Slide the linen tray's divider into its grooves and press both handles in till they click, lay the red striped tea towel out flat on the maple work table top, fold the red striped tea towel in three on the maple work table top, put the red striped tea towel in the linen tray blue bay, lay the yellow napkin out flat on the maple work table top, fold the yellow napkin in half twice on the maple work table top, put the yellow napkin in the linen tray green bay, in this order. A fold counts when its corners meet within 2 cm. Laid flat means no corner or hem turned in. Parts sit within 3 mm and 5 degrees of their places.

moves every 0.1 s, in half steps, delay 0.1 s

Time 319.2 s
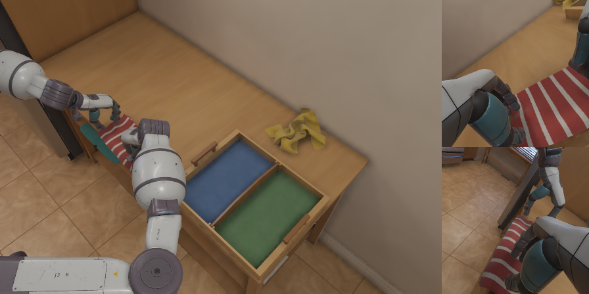C554 R425764431500600500428500569035t522530653i530585654m506586654e466703306 L389763470499600500431500428035t521470653i530414655m506414654e263690489

hold
hold
hold
hold
hold
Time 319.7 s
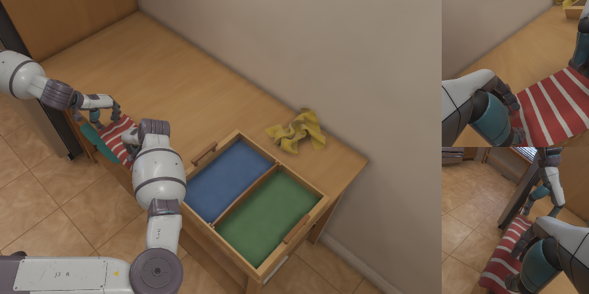C554 R425764431500600500428500569035t522530653i530585654m506586654e466703306 L390764470499600500431500428035t521470653i530414655m506414654e263690489

L501502502503500497500
L501502504506500493500
L502504506511500489500
L504504509516500485500
L503508512519500482500
L503508512520500481500
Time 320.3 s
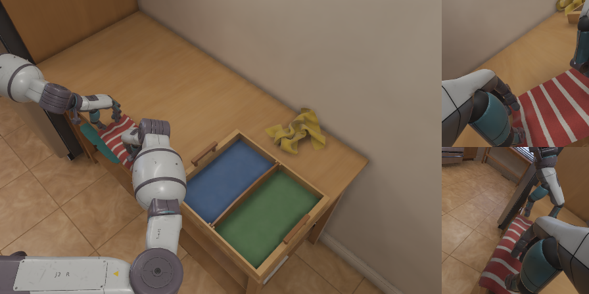C554 R425764431500600500428500569035t522530653i530585654m506586654e466703306 L391764472508599508431511428035t521470653i530414655m506414654e260693488

L504510509519500482500
L506510509517500484500e490518496
L503514507513500488500
L501514504508500493500
L501520502
